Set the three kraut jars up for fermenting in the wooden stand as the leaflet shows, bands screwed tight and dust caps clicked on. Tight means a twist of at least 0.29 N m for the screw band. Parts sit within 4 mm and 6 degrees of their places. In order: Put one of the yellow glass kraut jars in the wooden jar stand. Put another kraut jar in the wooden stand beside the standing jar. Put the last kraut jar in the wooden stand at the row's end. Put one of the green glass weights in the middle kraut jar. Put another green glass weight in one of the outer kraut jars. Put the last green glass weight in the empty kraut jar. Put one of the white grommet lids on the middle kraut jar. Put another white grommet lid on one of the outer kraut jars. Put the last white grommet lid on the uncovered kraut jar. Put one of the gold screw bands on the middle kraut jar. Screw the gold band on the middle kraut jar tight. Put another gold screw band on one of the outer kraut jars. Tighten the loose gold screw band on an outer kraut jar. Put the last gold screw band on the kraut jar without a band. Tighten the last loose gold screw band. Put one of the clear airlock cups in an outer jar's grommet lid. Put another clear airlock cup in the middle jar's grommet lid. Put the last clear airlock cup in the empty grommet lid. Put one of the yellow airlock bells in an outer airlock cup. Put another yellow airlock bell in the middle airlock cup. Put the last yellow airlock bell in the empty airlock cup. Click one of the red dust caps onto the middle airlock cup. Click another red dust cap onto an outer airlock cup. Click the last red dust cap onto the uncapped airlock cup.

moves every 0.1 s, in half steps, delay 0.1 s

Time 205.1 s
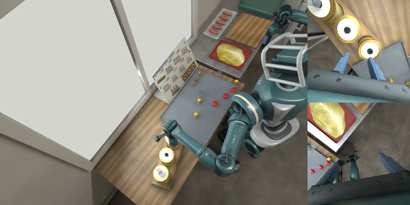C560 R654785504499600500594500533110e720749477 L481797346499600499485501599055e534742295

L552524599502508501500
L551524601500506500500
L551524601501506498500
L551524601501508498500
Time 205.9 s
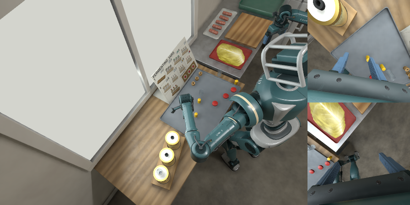C560 R654785504500600500594500533110e721749477 L503807388499600499496501600056e509748315

L551526601502506501500
L552526599502508501500
L552526599500508500500
L550528598500508500500e470538617
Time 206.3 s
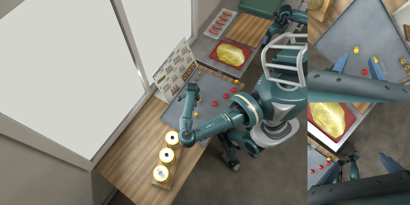C560 R654785504500600500594500533110e721749477 L514813409499600499501501600056e497758337

L550530598501506498500e483536619
L550530598502506501500e493534615
L549534593502506501500
L544536585502508501500
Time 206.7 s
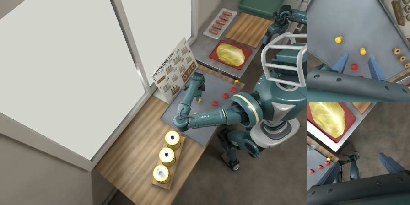C560 R654785504500600500594500533110e720749477 L525819429499600499506501600056e493766362

L535532567
L525528545
L512522525
L504516512
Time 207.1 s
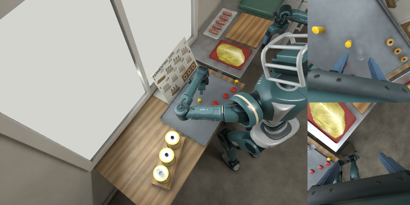C560 R654785504499600500594500533110e720749477 L532826444499600499509501600056e495772379

L499508504
L500502500501502498500
hold
L500500500500500500500
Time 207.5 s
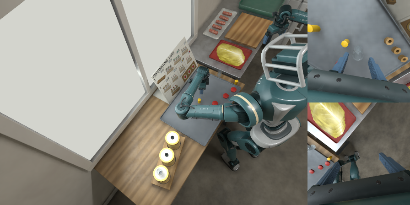C560 R654785504499600500594500533110e720749477 L533828445499600500510500600056e496773380

hold
L500502500
L501510498
L501522498
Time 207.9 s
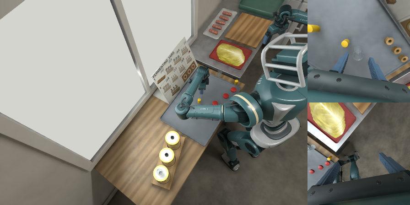C560 R654785504499600500594500533110e720749477 L533828445499600500510500600056e496773380

L501532498
L500536500
L500532500
L498526499
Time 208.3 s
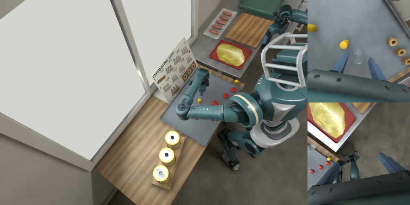C560 R654785504499600500594500533110e720749477 L533834445499600500510500600056e497775380

L500516500
L500510500500500500470
L501508498
L501506498
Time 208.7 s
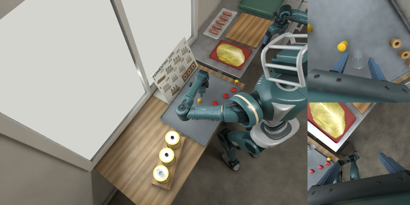C560 R654785504499600500594500533110e720749477 L533838445499600500510500600055e497777380

L500504500
hold
hold
hold
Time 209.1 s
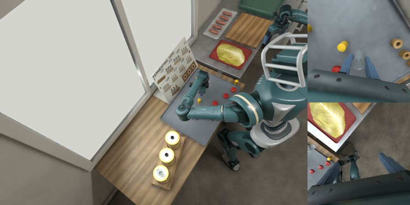C560 R654785503499600500594500533110e720749477 L533839445499600500510500600033e497777380

hold
L499482497500500500490
L496460492
L485436476
L476424457
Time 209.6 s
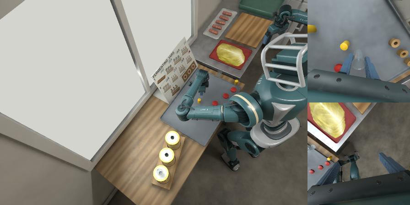C560 R654785504499600500594500533110e720749477 L532833443499600500510500600033e496776379

L466424439
L459432425
L454444417
L452450413
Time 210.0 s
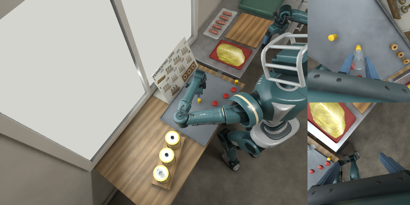C560 R654785504499600500594500533110e720749477 L525818430499600500510500600033e493768365

L450456409
L449462406
L449466406
L448470408
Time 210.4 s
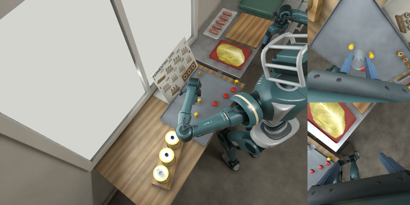C560 R654785504499600500594500533110e720749477 L514809411499600500510500600033e495759342

L447472407
L448474405
L448474405e562472414
L447476407e564482422
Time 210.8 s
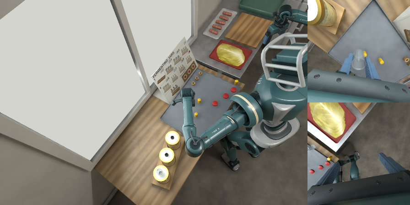C560 R654785504499600500594500533110e720749477 L503803391499600500510500600033e505750320

L445480406
L446482404
L446482401
L446482401
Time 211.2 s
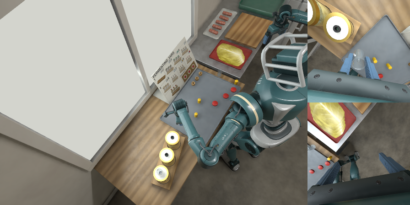C560 R654785504499600500594500533110e721749477 L492799371499600500510500600033e519746305

L447484402e548494467
L447484402e537500477
L446484404e528502483
L445488406
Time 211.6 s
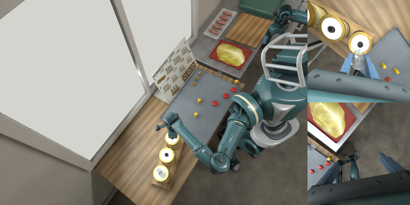C560 R654785504499600500594500533110e720749477 L480795350499600500510500600033e529745298

L447494410
L451500415
L461506433
L473512453
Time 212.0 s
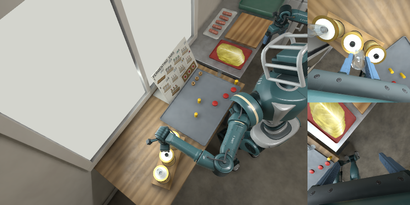C560 R654785504499600500594500533110e720749477 L469794332499600500510500600033e533744296

L485516476
L493514488
hold
L500502500
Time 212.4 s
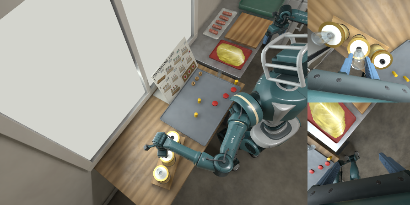C560 R654785504499600500594500533110e721749477 L467797327499600500510500600033e533744296

hold
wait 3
L500506500
L500510500e498512499
L499512502e498512499
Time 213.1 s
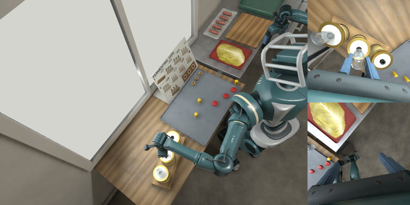C560 R654785504499600500594500533110e720749477 L467798327499600500510500600033e533744296

L499512502e500502500
L500510500
L501508498
L500508500
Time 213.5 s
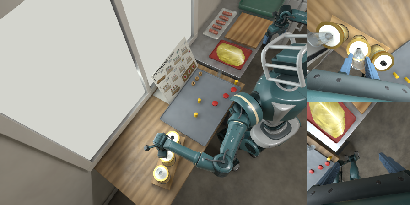C560 R654785504499600500594500533110e720749477 L466800327499600500510500600033e533745296

L500508500
L500510500
L500512500
L500512500
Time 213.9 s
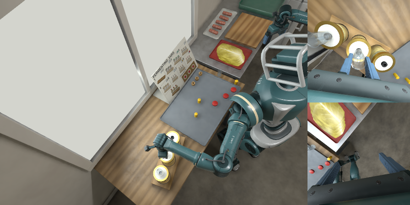C560 R654785504499600500594500533110e720749477 L467802327499600500510500600033e533745296

L500510500
L500508500
L500506500
L500504500
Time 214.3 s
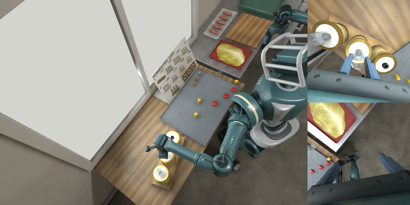C560 R654785504499600500594500533110e720749477 L467804327499600500510500600033e533746296

hold
hold
L500500500500500500515
hold
hold
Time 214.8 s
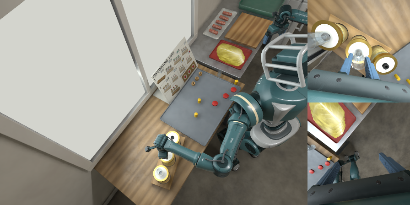C560 R654785504499600500594500533110e720749477 L467805327499600500510500600036e533746296

hold
hold
hold
L500482500
L501462503
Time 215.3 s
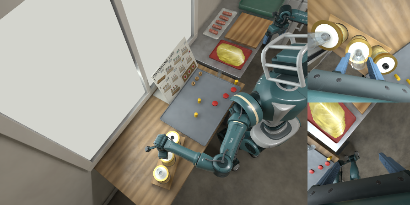C560 R654785504499600500594500533110e720749477 L467805327499600500510500600048e533746296

L512450515e503494499
L524452533500500500504e504500498
L538464559
L551478579500502500500
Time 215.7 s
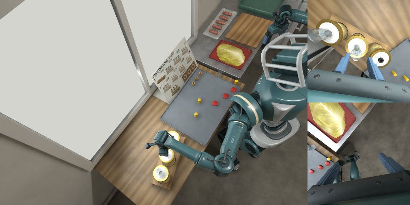C560 R654785504499600500594500533110e720749477 L469796330499600500510500600049e533745295

L557492591
L561500593501502498500
L561508593e478504512
L561512593501502498500e469508518
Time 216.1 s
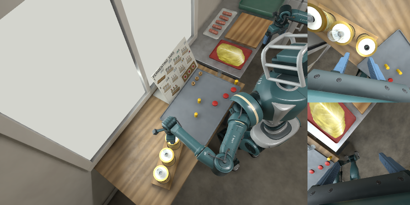C560 R654785504500600500594500533110e720749477 L480793348498600500511501599052e532743296

L561514593e460510524
L561514593e453508531
L559516592500502500500e446508538
L561520593500502500504e438512550
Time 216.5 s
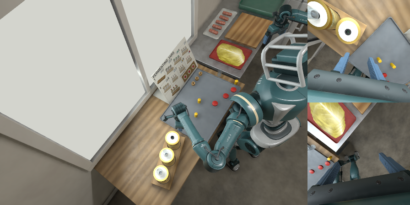C560 R654785504499600500594500533110e720749477 L493796367499600500512501599052e524745301

L561520593501502498500e433518561
L560522590
L558522589
L561522589
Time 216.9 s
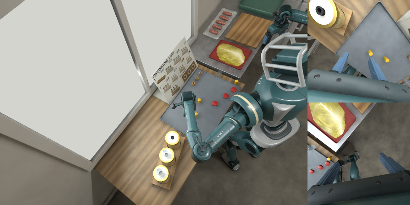C560 R654785503500600500594500533110e720749477 L506800387499600499513501599056e510748314

L563520590500502500500
L562520591
L559522592
L560522590503502499500e470534621
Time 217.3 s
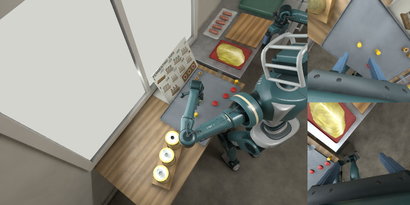C560 R654785504500600500594500533110e720749477 L519804406499600499514501599056e497757336

L562522591
L560520590
L560520590500502500500
L560520590
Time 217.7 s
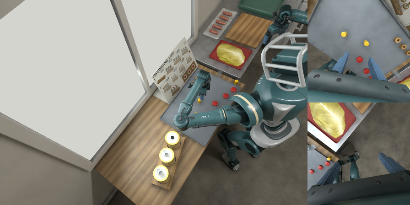C560 R654785503500600501594500533110e720749477 L532809425499600500515500599056e492764362

L560520590
L561520589500502500500
L560522590
L559522592503502499500
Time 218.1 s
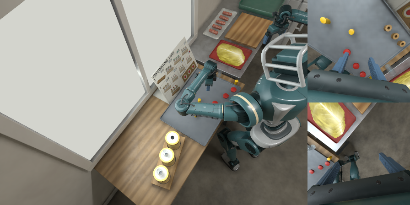C560 R654785504500600500594500533110e720749477 L545813444499600499516501599056e497770388

L557524591
L556524590
L556526590500502500500
L558528589
